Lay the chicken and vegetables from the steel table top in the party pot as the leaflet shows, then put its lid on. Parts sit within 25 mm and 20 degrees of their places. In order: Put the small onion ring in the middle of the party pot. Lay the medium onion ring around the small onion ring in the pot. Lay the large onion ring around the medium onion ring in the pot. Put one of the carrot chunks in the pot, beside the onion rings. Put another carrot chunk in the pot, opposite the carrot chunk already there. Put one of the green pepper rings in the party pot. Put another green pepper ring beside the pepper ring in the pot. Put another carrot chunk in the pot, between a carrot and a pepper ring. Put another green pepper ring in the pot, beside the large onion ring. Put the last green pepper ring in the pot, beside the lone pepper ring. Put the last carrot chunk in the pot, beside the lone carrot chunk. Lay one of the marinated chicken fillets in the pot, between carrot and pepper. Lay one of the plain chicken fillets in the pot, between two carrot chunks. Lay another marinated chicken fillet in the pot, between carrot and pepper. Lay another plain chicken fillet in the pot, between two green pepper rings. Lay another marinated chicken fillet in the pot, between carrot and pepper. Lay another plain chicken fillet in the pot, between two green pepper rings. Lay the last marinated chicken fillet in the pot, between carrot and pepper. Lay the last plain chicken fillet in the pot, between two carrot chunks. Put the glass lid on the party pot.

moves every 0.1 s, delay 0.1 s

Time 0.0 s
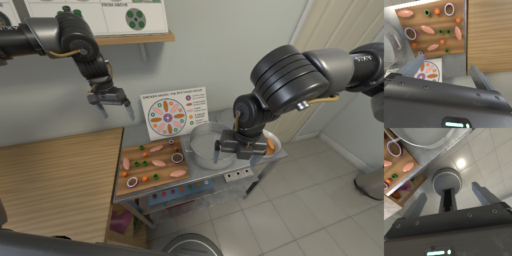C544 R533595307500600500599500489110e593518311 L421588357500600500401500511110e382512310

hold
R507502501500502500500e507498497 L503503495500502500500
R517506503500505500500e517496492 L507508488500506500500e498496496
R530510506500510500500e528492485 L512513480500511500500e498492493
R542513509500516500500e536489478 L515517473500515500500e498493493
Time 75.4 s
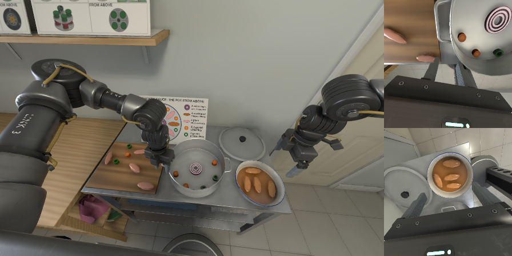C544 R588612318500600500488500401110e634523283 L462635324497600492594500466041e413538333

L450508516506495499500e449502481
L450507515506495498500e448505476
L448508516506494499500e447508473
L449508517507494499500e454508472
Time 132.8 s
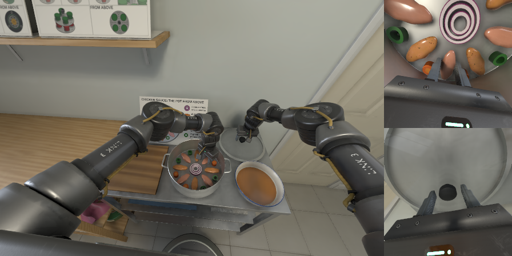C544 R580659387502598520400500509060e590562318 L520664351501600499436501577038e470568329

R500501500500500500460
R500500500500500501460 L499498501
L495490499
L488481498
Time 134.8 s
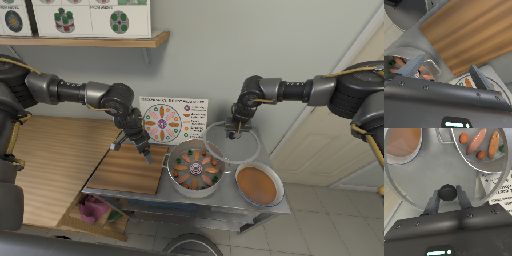C544 R549625362502598520400500510040e594534315 L440627337501600500436501577110e389532323

R453499473e470499508 L473503494
R452502471e464503509 L482503496
R450505470e461504508 L490502497
R451504473e459502506
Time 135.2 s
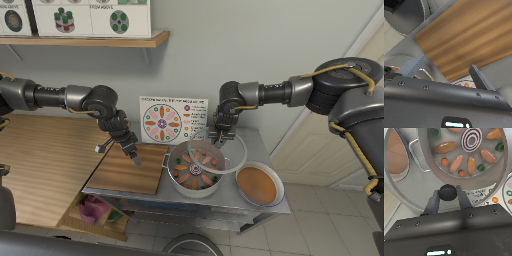C544 R528626350502598520400500510040e582534319 L430628335501600499436501577110e378534316

R455504476
R461503479500499500500e463499502
R470505483e466494499
R478507487e474498499
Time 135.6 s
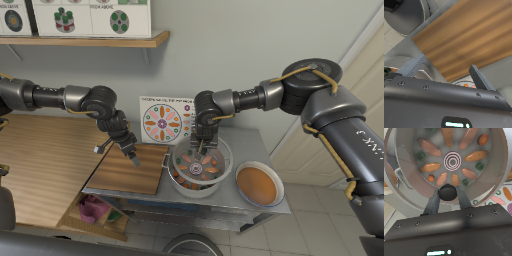C544 R510628341502598520400500509040e565535321 L429628335501600499436501577110e377534315

R487508492e485504500
R492507495e490504500 L501499500
hold
R500499499
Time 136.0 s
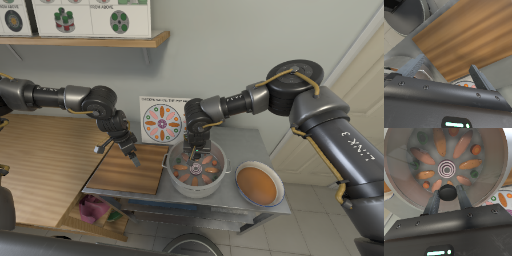C544 R504632338502598520400500509040e556536321 L429628335501600499436501577110e377534315

hold
hold
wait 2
R500498500
R500499500
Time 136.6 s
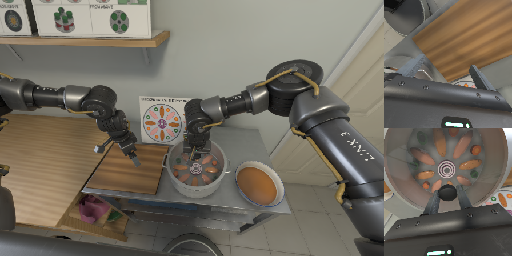C544 R504632338502598520400500509040e556536321 L429628335501600499436501577110e377534315

R500502500
R500504500
R500505500
R500505499
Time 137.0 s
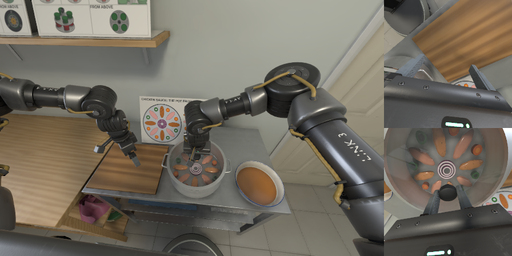C544 R504635339502598520400500509040e556537321 L429628335501600499436501577110e377534315

R500504499
R500502499
hold
hold
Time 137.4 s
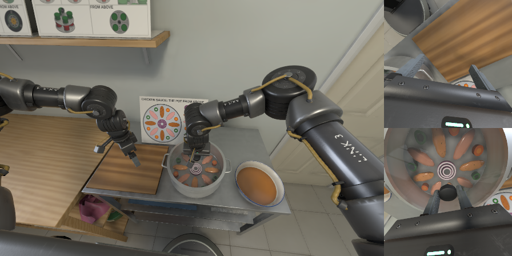C544 R504636339502598520400500509040e556539321 L429628335501600499436501577110e377534316

hold
R500501500500500500517
R500500500
hold
R500499500
R500492500
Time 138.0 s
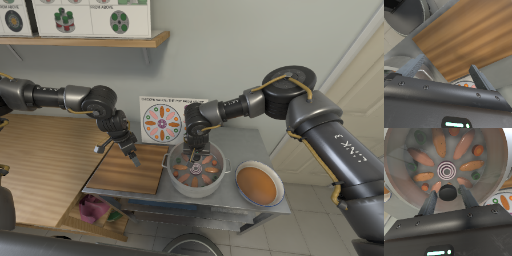C544 R504636339502598520400500509057e556539321 L429628335501600499436501577110e377534316

R502483499
R511473495
R520467491500500500540
R528466488500500500540
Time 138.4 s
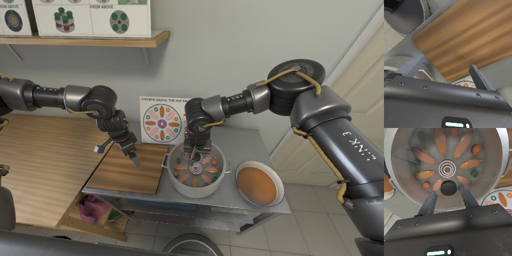C544 R506630338502598520400500509057e558534321 L430628335501600499436501577110e378534316

R533469486500500500540e534472492
R534472488500500500540e531464487
R532476489499500500538e529466485
R528480490
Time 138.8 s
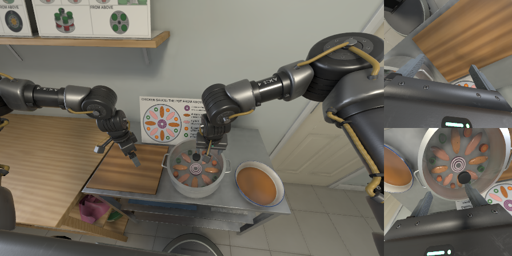C544 R519616333502598521400500509087e571521317 L429628335501600499436501577110e377534316

R524484492
R519489494
R513494496
R506498498
